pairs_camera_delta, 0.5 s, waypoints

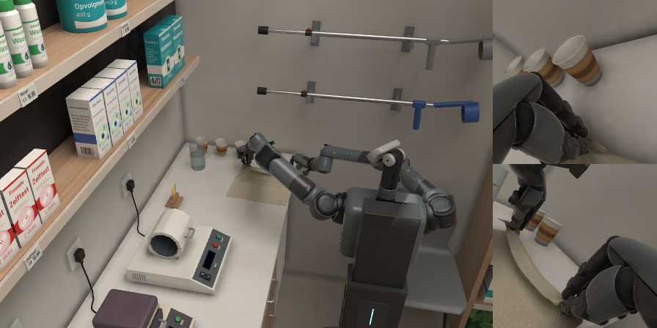R 227 27 2346, -39 53 75, -44 -82 35, 0, tips 16 39 125, 24 52 125, 6 53 125, -13 41 61. L 3 -9 2400, -5 81 58, 55 51 -67, 0, tips 16 -35 124, 24 -50 125, 6 -50 125, -13 -41 61. Camera 2238, 0 -84 -54

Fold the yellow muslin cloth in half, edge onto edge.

R: position x=+1 y=+12 z=+15 rotation rx=+0.7 ry=+0.0 rz=+0.0 thumb thumb_x=+0 thumb_y=+8 thumb_z=-3 index index_x=-1 index_y=-4 index_z=-2 middle middle_x=+0 middle_y=-3 middle_z=-1 ring ring_x=+0 ring_y=+0 ring_z=+0 | L: position x=+2 y=+13 z=+15 rotation rx=+0.3 ry=+0.0 rz=+0.0 thumb thumb_x=+1 thumb_y=-7 thumb_z=-2 index index_x=+0 index_y=+3 index_z=-1 middle middle_x=+0 middle_y=+2 middle_z=-1 ring ring_x=+0 ring_y=+0 ring_z=+1
